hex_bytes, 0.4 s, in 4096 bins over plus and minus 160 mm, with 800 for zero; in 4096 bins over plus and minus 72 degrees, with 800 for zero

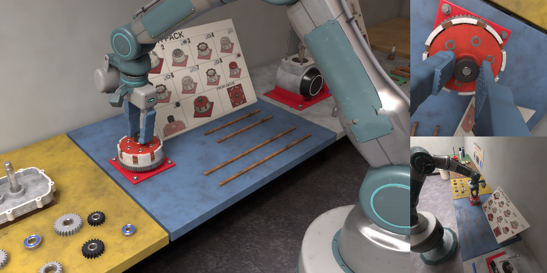R -174 491 816, -8 99 8, -73 -11 68, 30. Base. Camera 584, 1 52 85, 100 -1 0

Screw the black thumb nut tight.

7F98047FF7FB7ED89BFF1800800800
